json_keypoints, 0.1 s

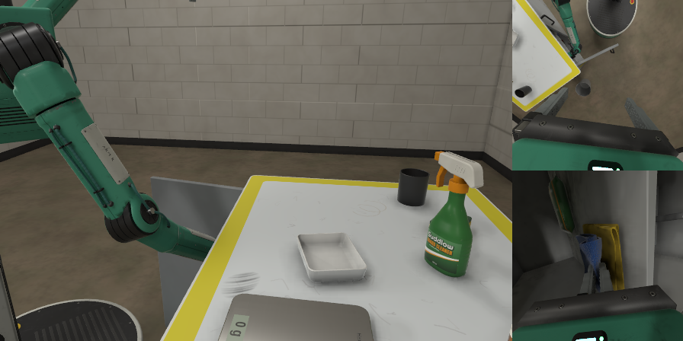R 622 -398 46, 60 -64 -48, -33 35 -88, 9. L 575 -61 900, 0 0 -100, 0 100 0, 110. Camera 1 -1155 763, 55 77 -32, 82 -58 0
{"right": {"points": [549.6, -321.7, 103.2, 626.4, -403.3, 58.1, 616.9, -393.5, 33.0]}, "left": {"points": [575.5, -61.6, 1019.8, 575.2, 3.6, 899.9, 575.4, -126.4, 899.7]}}

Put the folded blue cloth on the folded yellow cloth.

{"right": {"points": [549.5, -322.0, 104.6, 627.9, -405.3, 63.4, 614.9, -391.9, 29.6]}, "left": {"points": [575.6, -61.3, 1019.8, 575.4, 3.8, 899.8, 575.5, -126.2, 899.7]}}
